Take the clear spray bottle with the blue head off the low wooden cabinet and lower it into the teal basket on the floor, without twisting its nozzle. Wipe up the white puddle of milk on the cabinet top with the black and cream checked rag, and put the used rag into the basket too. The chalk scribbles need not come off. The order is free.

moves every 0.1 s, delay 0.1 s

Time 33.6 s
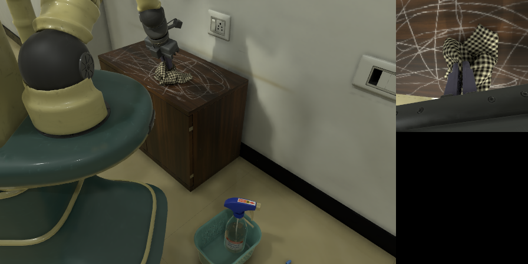C539 R469627503513592536582510444005e449506447

R508469480
R505482488
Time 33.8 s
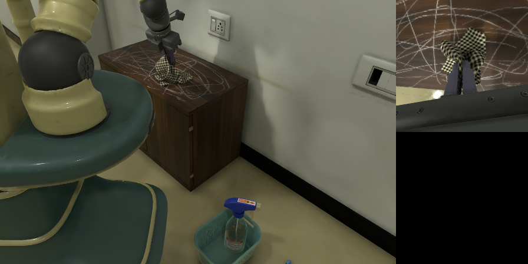C539 R471619498513592536583510445005e452498440

hold
hold
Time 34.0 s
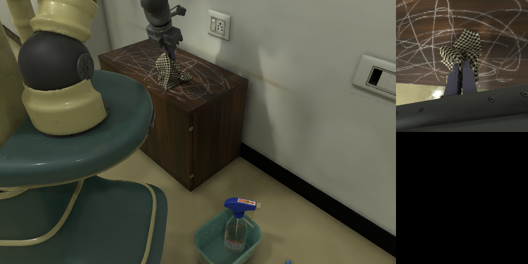C539 R472616496513592536583510444005e453494437

hold
hold
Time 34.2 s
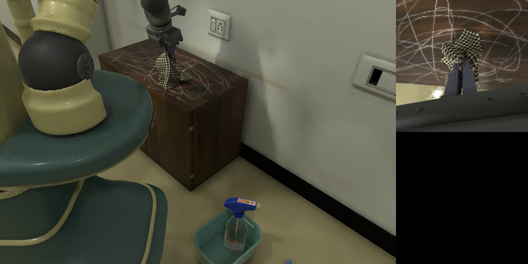C539 R472616496513592536583510444005e453494437

hold
hold
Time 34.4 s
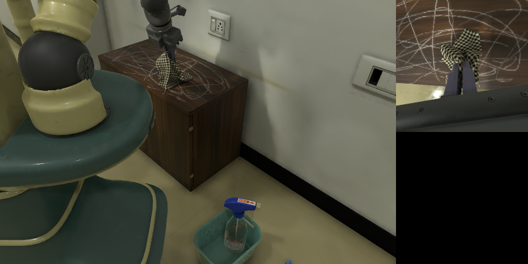C539 R472616496513592536583510444005e453494437

hold
hold
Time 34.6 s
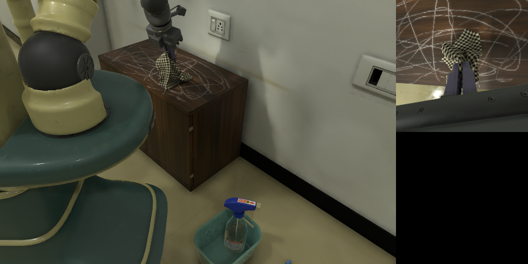C539 R472616496513592536583510444005e453494437

hold
hold
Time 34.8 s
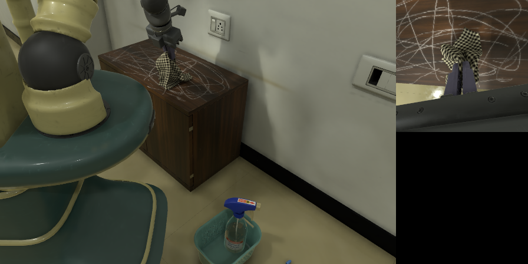C539 R472616496513592536583510444005e453494437

R501498491499502500500
R502496480497505501500
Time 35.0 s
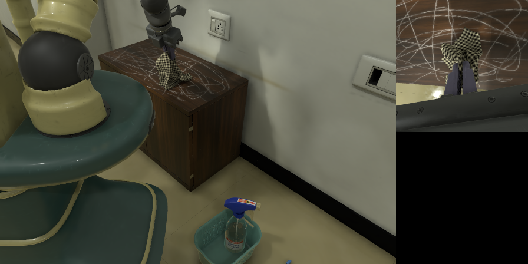C539 R472616496513593536582510444005e453494437

R505494467495509502500
R509495457494512502500
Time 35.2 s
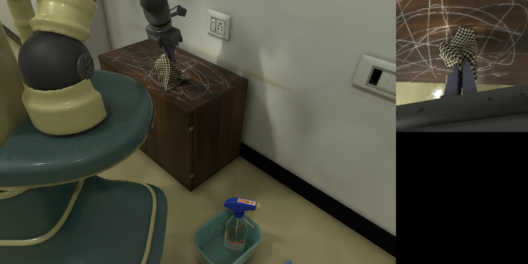C539 R472615490514594533579509440005e452492435

R512496450495514501500
R516498447496516500500
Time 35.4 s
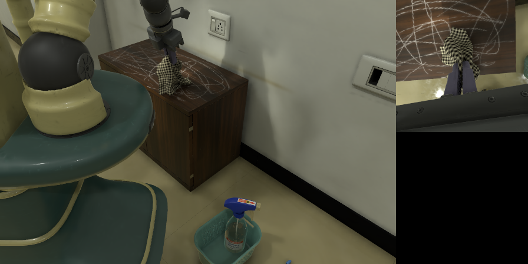C539 R475614480515595527573508432005e452489432

R520501447497517500500
R523503448497517500500
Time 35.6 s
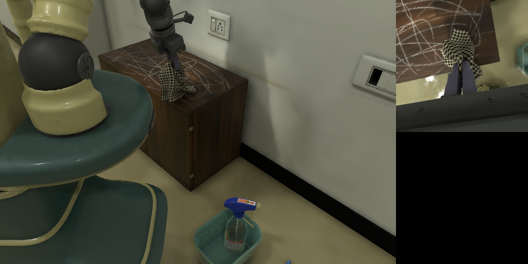C539 R478614469518596523564506424005e451486429

R526505449498517501500
R527507450500517501500
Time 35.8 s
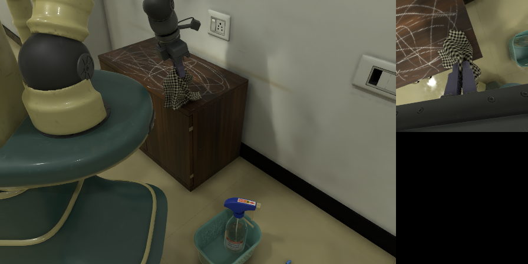C539 R485615455521596518552505414005e454485426

R529508451501517501500
R529508452501516501500
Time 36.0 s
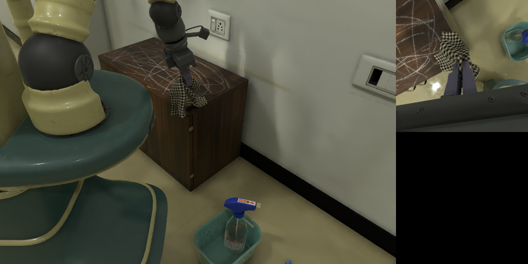C539 R491617445522596516540506409005e461485424

R531508453501517501500
R532508453501517501500
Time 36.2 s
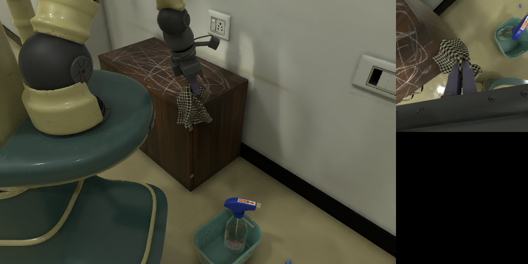C539 R496618437523596515532507405005e464485423

R531507453501517501500
R530507453501517500500
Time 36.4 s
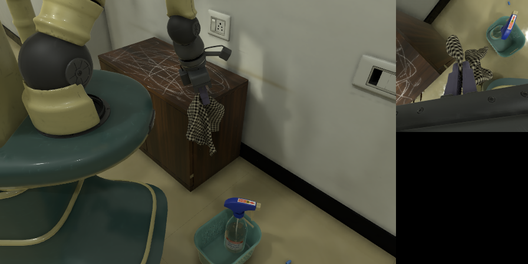C539 R505620424524596512516508402005e477487417

R529508452500517500500e530508484
R528509450499518500500e530510484
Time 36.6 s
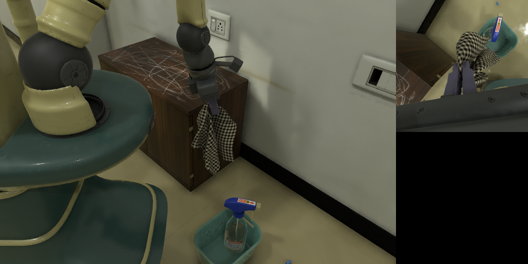C539 R510622417525596510507509401005e481487415

R524511450498518499500
R520515449498518499500
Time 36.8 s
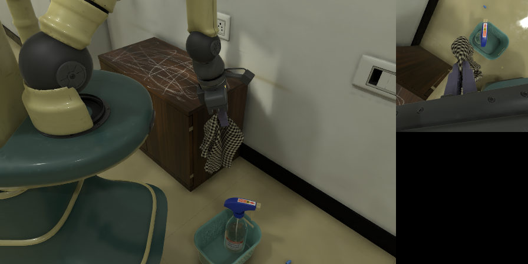C539 R517624403527596505490508401005e491491410

R513520450498518500500
R508525450498518500500
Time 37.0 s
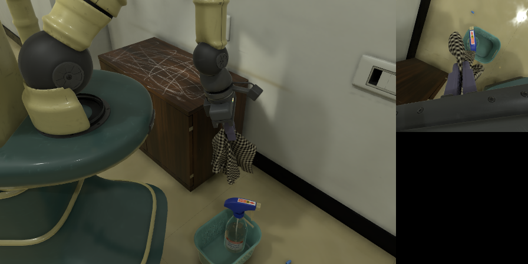C539 R520627395527596501480507402005e494493408

R501531454499517500500
R495536459500517500500
